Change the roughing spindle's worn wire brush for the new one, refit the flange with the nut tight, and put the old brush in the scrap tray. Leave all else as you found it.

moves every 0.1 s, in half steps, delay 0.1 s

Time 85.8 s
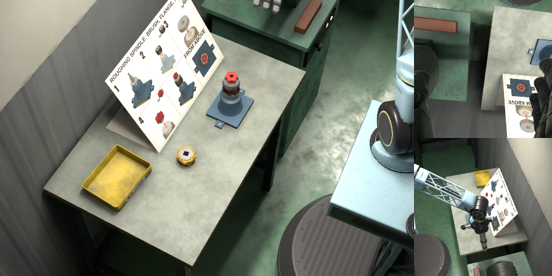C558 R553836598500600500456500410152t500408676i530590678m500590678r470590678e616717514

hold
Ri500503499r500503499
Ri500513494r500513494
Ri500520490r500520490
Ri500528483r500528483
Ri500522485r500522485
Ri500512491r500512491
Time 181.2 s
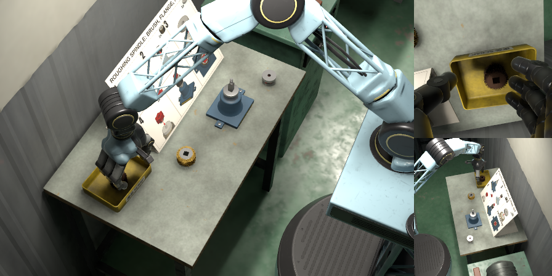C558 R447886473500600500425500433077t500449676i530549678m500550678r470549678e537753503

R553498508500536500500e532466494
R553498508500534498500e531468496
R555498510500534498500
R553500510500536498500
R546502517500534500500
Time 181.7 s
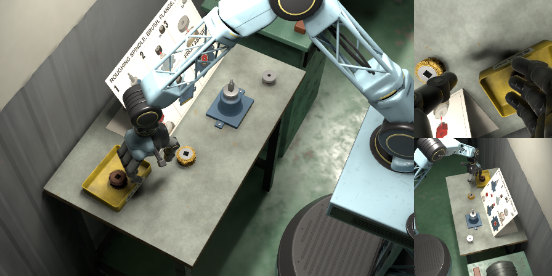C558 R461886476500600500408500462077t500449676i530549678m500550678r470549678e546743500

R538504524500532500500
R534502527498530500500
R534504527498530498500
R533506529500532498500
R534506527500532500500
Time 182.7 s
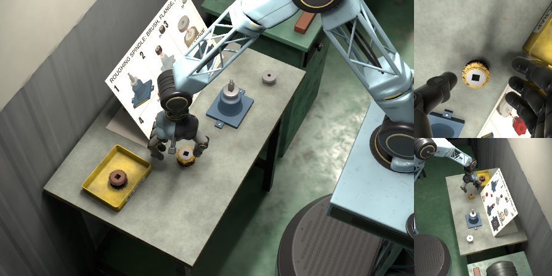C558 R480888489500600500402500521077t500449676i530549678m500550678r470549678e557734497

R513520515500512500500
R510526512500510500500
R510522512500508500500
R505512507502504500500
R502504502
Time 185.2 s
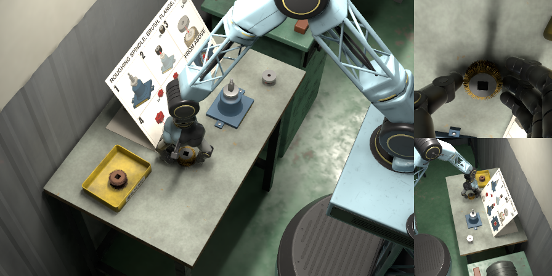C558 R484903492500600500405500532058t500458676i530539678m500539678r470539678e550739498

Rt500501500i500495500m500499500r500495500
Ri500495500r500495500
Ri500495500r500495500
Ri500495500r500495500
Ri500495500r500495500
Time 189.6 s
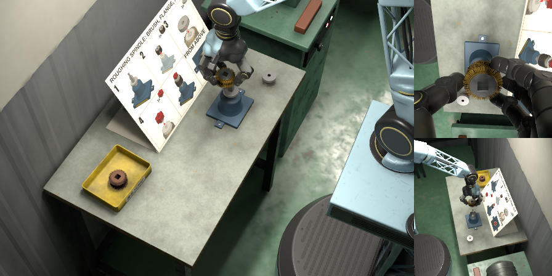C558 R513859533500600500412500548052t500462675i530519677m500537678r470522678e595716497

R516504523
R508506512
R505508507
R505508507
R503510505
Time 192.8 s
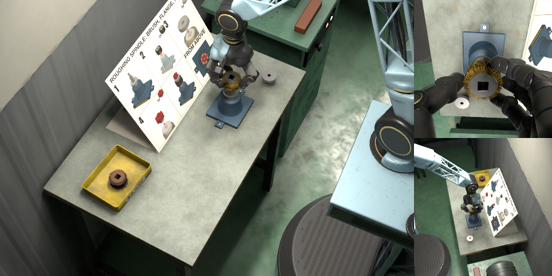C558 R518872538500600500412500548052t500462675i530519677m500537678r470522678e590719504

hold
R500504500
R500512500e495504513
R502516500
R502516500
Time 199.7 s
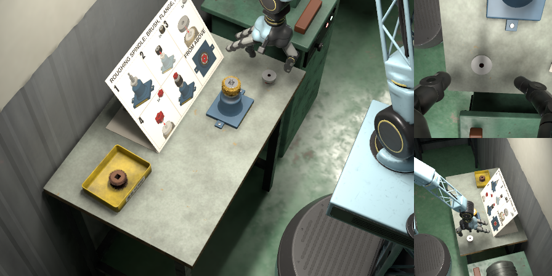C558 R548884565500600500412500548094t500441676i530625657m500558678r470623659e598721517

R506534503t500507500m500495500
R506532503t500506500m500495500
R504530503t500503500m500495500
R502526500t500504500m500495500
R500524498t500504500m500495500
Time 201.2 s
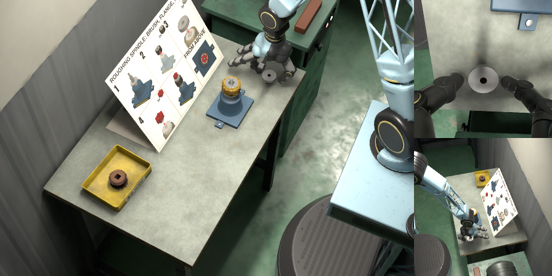C558 R550901566500600500413500548056t500459676i530623659m500538678r470620661e588730529

hold
hold
R498500498t500501500i500502498m500498500r500502498
R496500497t500505500i500500499m500493499r500500499
Rt500503500i500502498m500497500r500502498
Rt500505500m500495500
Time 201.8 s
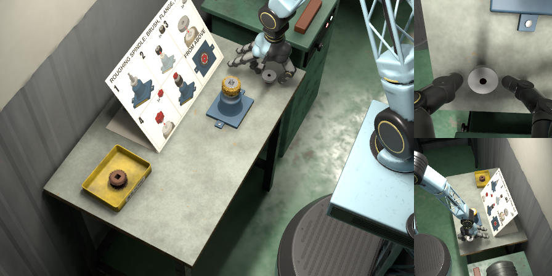C558 R549901565500600500413500548056t500459676i530622660m500538678r470622660e588730529

Rt500505500m500496500
Rt500505500m500495500
Rt500505500m500495500
Rt500505500m500495500
Rt500503499m500495498r500502498
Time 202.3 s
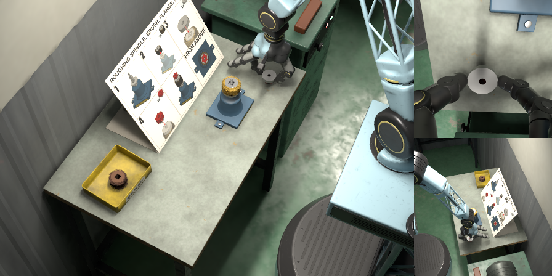C558 R549901565500600500412500548044t500465676i530622660m500532678r470622659e588730529

Rt500509497i500499500m500485495r500499501
Rt500516495i500496504m500475491r500495504
R500500500t500517495i500493506m500474491r500492506
Rt500517495i500493505r500491507
Ri500493505r500492506
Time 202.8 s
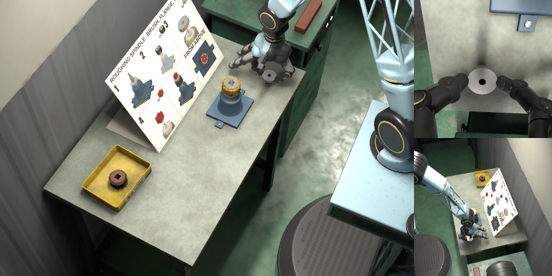C558 R549902565500600500412500548040t500466675i530616665m500530677r470615665e588730529

Ri500493504r500492505
Ri500493504r500496503
R500498500i500493504r500496502
R500490500i500492505r500496502e513496498
R500480500i500493504r500498501
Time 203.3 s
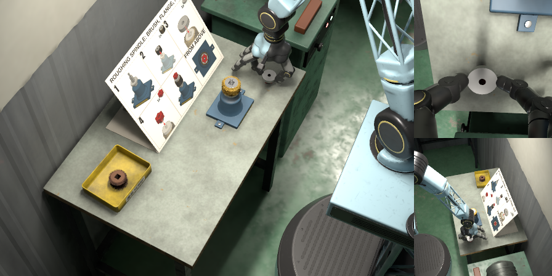C558 R549901565500600500412500548040t500466675i530605672m500530677r470606671e588730529

R500470500r500496502
R498462498r500495502
R498460498
R498458498i500498501r500496502
R494448497r500495502
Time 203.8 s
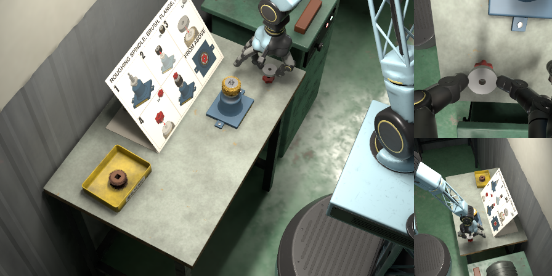C558 R549892565500600500412500548040t500466675i530599675m500530677r470599674e593726524

R493434495
R493430493
R489434492
R479448484
R468460476
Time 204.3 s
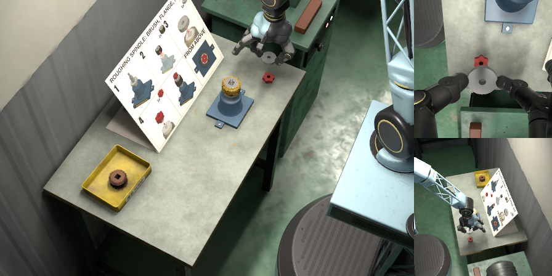C558 R546875563500600500413500548040t500466675i530597676m500530677r470595676e601719512

R464464473
R464464473
R466464473
R465468471
R462478466
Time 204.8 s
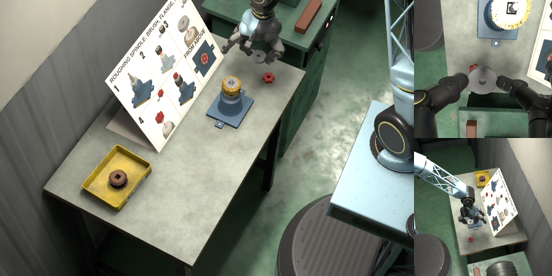C558 R537866556500600500412500548040t500466675i530597676m500530677r470595676e602716504

R458490462
R455498459
R453498458
R455496459
R458498462
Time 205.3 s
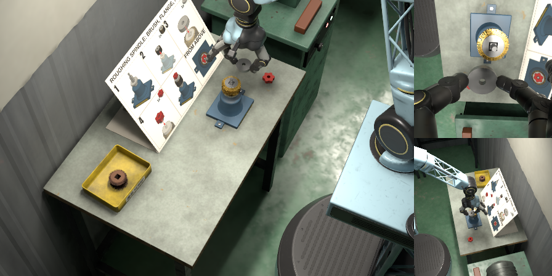C558 R525863545500600500413500549040t500466675i530597676m500530677r470595676e598716501

R471502472
R481506482
R486508489
R487508491
R491510494
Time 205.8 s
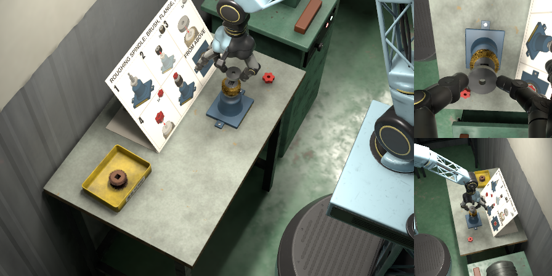C558 R518865539500600500412500548040t500466675i530597676m500530677r470595676e594717501

R496510497
R500510500
R502510498
R502506498
hold
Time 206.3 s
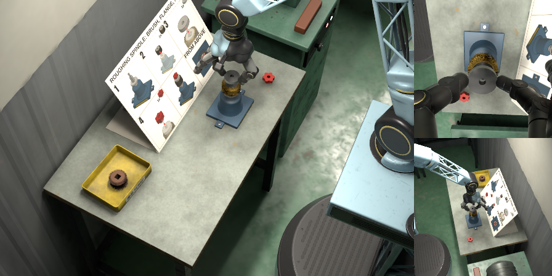C558 R518868538500600500412500548040t500466675i530597676m500530677r470595676e592718502

hold
R500500502
R497502504
hold
hold
hold
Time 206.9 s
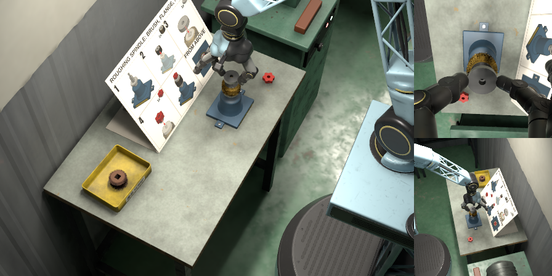C558 R517868539500600500412500548040t500466675i530597676m500530677r470595676e592718503

hold
R500500500
R500502500
R500504500
R500504500
R500504500
R500504500
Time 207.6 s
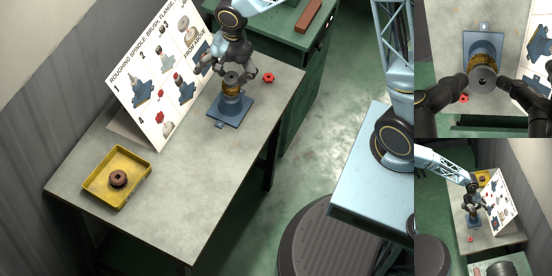C558 R517869539500600500412500548040t500466675i530597676m500530677r470595676e591718503

R500504500
hold
hold
hold
R500502500
R500506500
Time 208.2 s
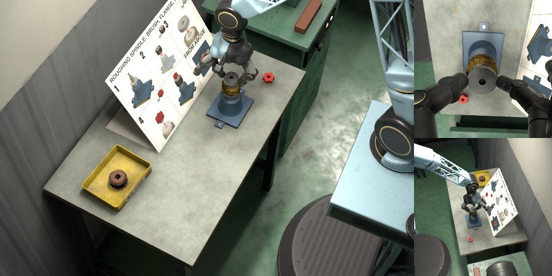C558 R517870539500600500412500548040t500466675i530597676m500529677r470595676e591719504

R500508500
R500508500
R500506500
R500506500
R500506500
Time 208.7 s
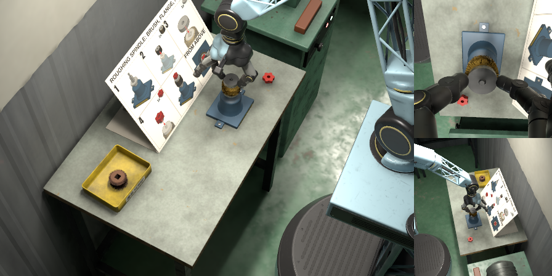C558 R517872539500600500412500548040t500466675i530597676m500530677r470595676e590719505

R500506500
hold
hold
Rt500509498m500487497
Rt500501500m500499500
Rt500499500m500501500
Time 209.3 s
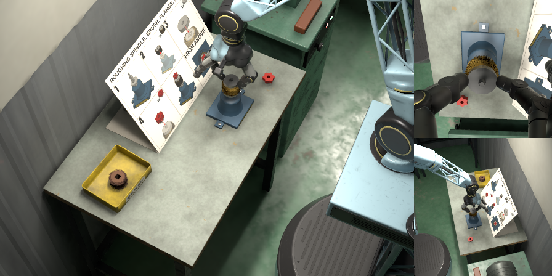C558 R517873539500600500412500548040t500466675i530597676m500529677r470595676e589720505

hold
R500502500t500499500
Rt500499500m500501500
Rt500495500i500502499m500505500r500502499
Rt500492500i500514492m500508500r500515492
Rt500491500i500517490m500508500r500517491
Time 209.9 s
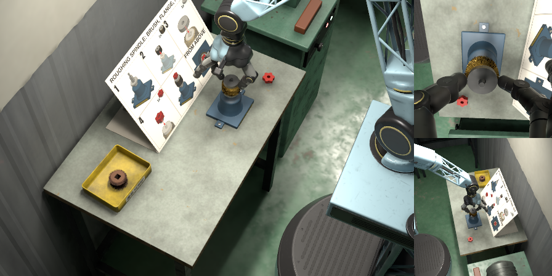C558 R517873539500600500412500548046t500463676i530598676m500533677r470595676e589720505

Rt500495500i500516490m500504500r500516490
Rt500499500i500512491r500515490
Rt500502500i500509493r500513491
R500490500i500507494m500497500
R500474500t500501501i500505496m500500501r500504496
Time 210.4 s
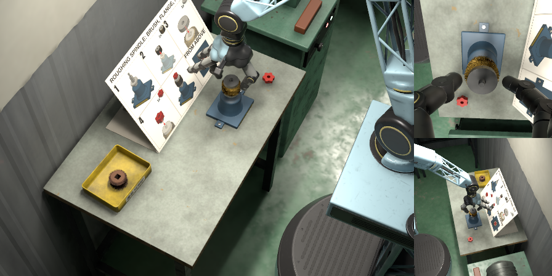C558 R517873539500600500412500548060t500457676i530618663m500540677r470621661e589720505

R500462500i500505496m500501500r500503497
R500458500t500499500m500502500r500504496
R500468500
R502486498i500502498
hold
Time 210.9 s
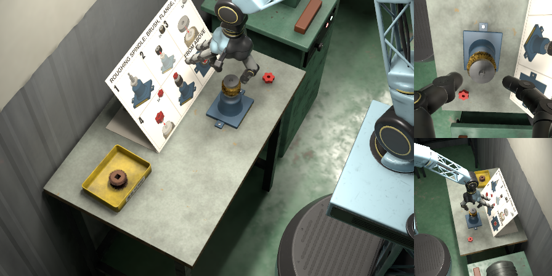C558 R517864539500600500412500548059t500457676i530623659m500540678r470621660e594717501

R500500500r500503497
hold
R503500505500492500500
R510498510500476500500
R517498516500464500500t500501500r500503497
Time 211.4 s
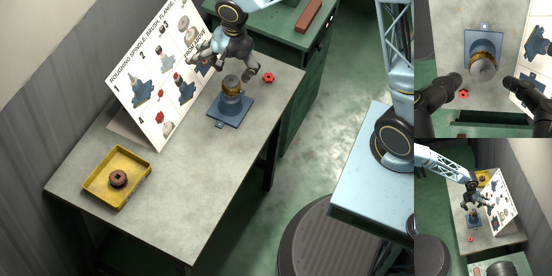C558 R518864539500600500410500544060t500457676i530623659m500540678r470620661e594717501

R521496518500462500500
R521496518500462500500
R519496516500462500500r500503497
R518496514500462500500t500501500i500502498m500498500r500505495
R517496516500464500500t500504499i500499500m500493499r500504497
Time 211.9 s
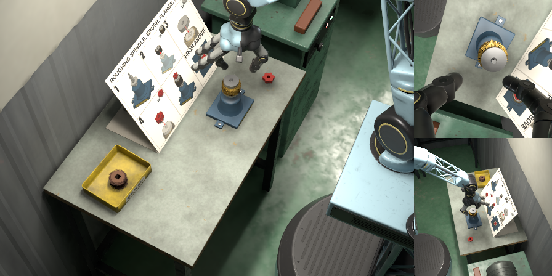C558 R523863544500600500400500509059t500458676i530623659m500540678r470618662e598716502

R519496516500464500500t500501500i500502498m500499500r500506494e516498511
R520498514500462500500i500504496r500505496e516498511
R519498516500462500500i500503497r500504497
R517496517500462500500i500505496
R517496517500462498500
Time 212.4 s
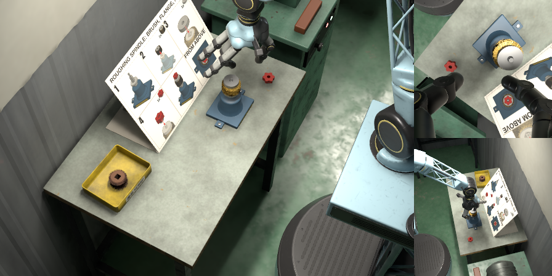C558 R528862548500600500404500473057t500459676i530620661m500538678r470625657e602716504

R517496516500464498500
R517498516500464500500t500502500i500503497m500498500
R521502516500464500500t500505499i500499500m500493499r500499501
R525504519500466500500t500501500i500502498m500498500r500501499
R523506521500468500500m500502500r500502498
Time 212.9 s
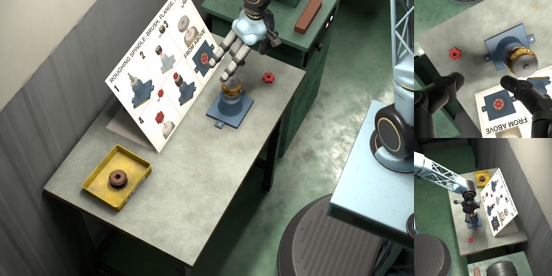C558 R533862552500600500419500442051t500461675i530620661m500535677r470623659e605715506

R523504521500468500500i500503497m500503501r500502498
R521504518500466500500i500505496
R523504519500466500500r500503497
R525504519500466500500i500503497
R523504521500466500500i500504496
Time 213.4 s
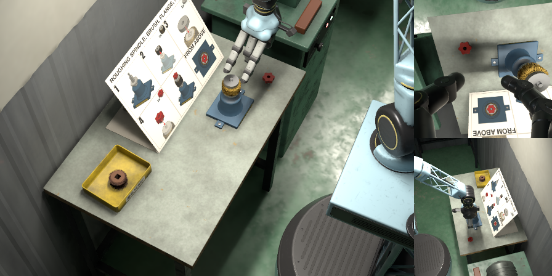C558 R540863558500600500441500419054t500460676i530622659m500538678r470622659e608716508

R523504519502466500500
R523504519502466500500t500501500i500504496m500498500r500502498
R523502519500466500500t500504500i500502498m500493499r500500499
R519510516500468498500t500501500i500504497m500498500r500502498
R512526510500472498500i500505496m500501500r500505496
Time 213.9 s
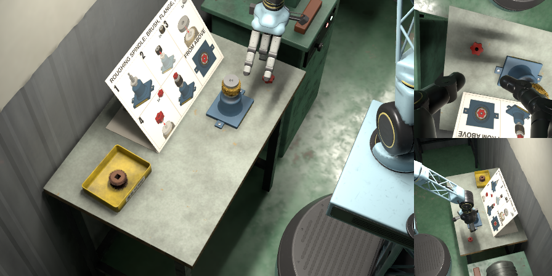C558 R546864563500600500470500404049t500462676i530620661m500534678r470620661e612716510

R509540506500474500500m500502500r500505496
R511542508500474500500r500504496
R513542509500476500500t500501500r500501499
R511542506500476500500r500502498
R507546503500480500500
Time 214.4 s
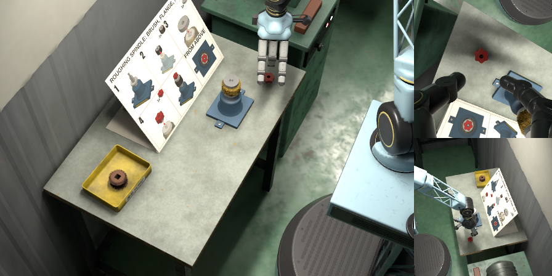C558 R549875565500600500495500400050t500462676i530623658m500536678r470622659e611719519

R502550502r500503497
R500552500502498500500
R500552498
R500552498
R496552499
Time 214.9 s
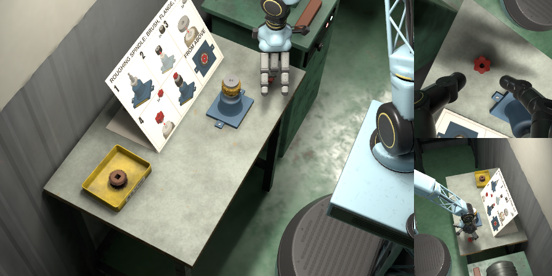C558 R550889565500600500502500400050t500463676i530623658m500536678r470622659e607725529

R496548499
R500538500
R500526500
hold
hold
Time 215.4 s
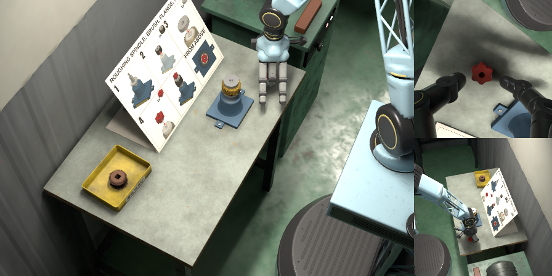C558 R549899565500600500502500400050t500463676i530623658m500536678r470622659e601730537

hold
hold
R502510500t500501500i500501499m500498500r500502498
R502518500t500504499i500499501m500494499r500500499
R502520500t500501500i500501499m500499500r500503497
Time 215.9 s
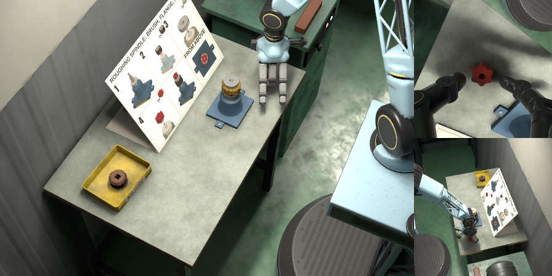C558 R549901566500600500502500400049t500463676i530623659m500535678r470622660e600731537

R502516500t500504499i500501499m500495499r500502498
R502514500t500500501i500502498m500501501r500505495
R502512502t500502500m500497500r500504496
Rt500499501i500503497m500502501r500505496
hold
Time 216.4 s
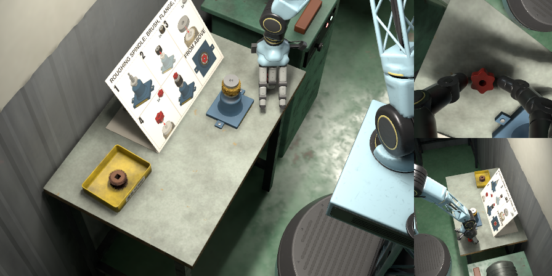C558 R550905566500600500502500400043t500465676i530622660m500531678r470619662e598733540

Ri500504496
Rr500504496
Rt500502500i500503497m500498500r500502498
Rt500505500m500495500r500502498
Rt500505500m500495500
Rt500505500m500495500
Rt500505500m500495500
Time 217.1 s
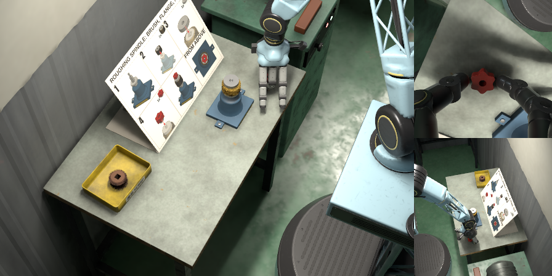C558 R550904566500600500502500400038t500468676i530621660m500529678r470622660e598733540

Rt500505500m500495500
Rt500505500m500495500
Rt500504499i500503497m500493498
Rt500514495i500500499m500479492r500499500
Rt500523491i500497503m500466484r500496503
Rt500525489i500494505m500463481r500493505
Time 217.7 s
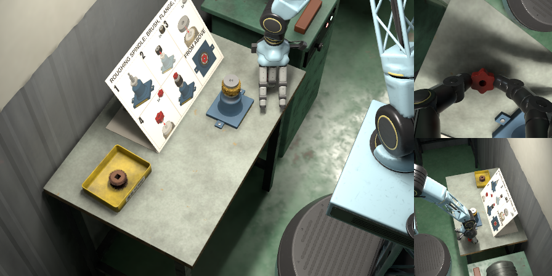C558 R550904566500600500502500400028t500473676i530620661m500524678r470621661e598733540

Rt500525490i500494505m500462482r500494504
Rt500525490i500493505r500496503
Ri500494504
Ri500496503r500501499
Ri500495503
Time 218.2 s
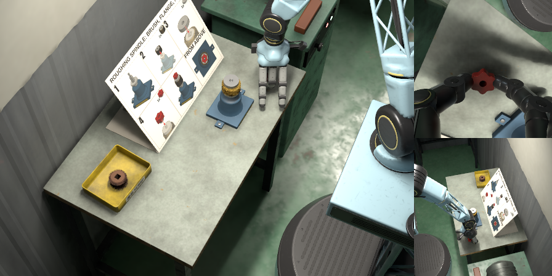C558 R550905566500600500502500400026t500474675i530610669m500524677r470608671e598733540

R500490498
R500476498500498500500i500498501
R500462498500490500500i500497501
R500452498500480500500
R500448498500476500500i500496502
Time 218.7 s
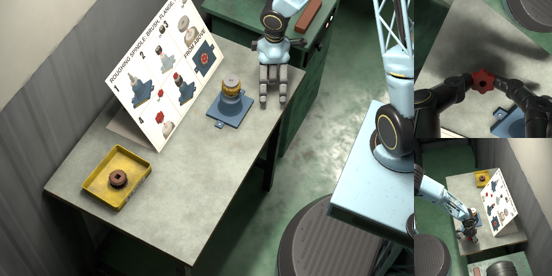C558 R550900566500600500505500400026t500474675i530605672m500524677r470603673e601731537

R498450498498474500500i500494503r500505497
R494450497498474500500
R493450497500474500500
R493448495500474500500i500496501
R491446496500474500500
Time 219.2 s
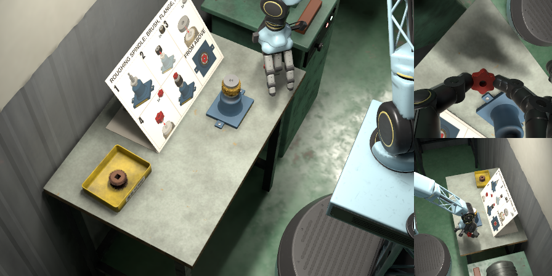C558 R549886565500600500529500404026t500474675i530598675m500524677r470607671e610725530

R490446498498474500500
R489448494498474500500
R483456484500474500500
R472464476500472500500
R466466473500472500500
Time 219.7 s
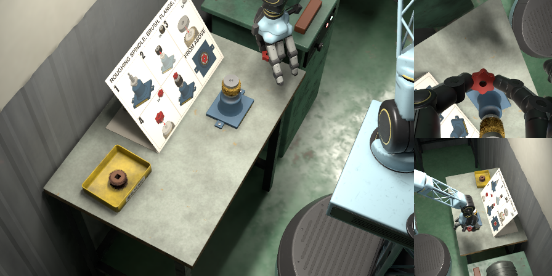C558 R546872563500600500552500414026t500474675i530595676m500524677r470608670e616720522

R466468473498472500500
R468466474498472500500
R466468473500472502500
R461478470500474502500
R456490463500478500500e490508512
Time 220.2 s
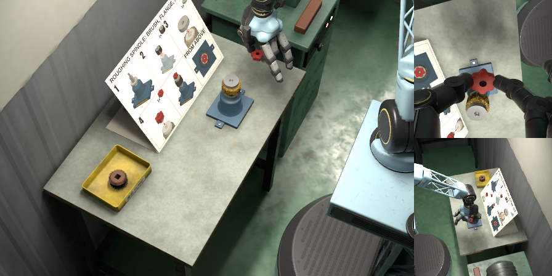C558 R536863555500600500573500431026t500474675i530595676m500524677r470608670e616718518

R453498460498480500500e485510515
R455498459500480500500e480508510
R455496457500480500500e478506508
R457496459500482502500
R469500472
